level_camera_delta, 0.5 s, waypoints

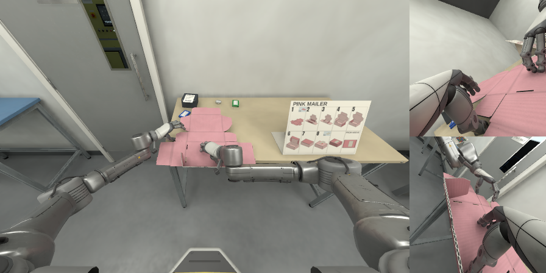R 27 618 456, 1 96 29, -70 -20 69, 104, tips 9 -11 133, 24 111 135, 7 113 136, -11 113 131. L -157 588 611, 55 71 45, -54 71 -45, 69, tips 12 -8 134, 25 -94 135, 7 -94 135, -11 -94 131. Base. Head 0 45. Camera 637, 0 71 71, 100 0 0

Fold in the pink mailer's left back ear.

R500508503481500501489t500504501i500502499m500499500r500501500 L521500500499500500500t500500500i500500500m500500500r500500500 B500500500
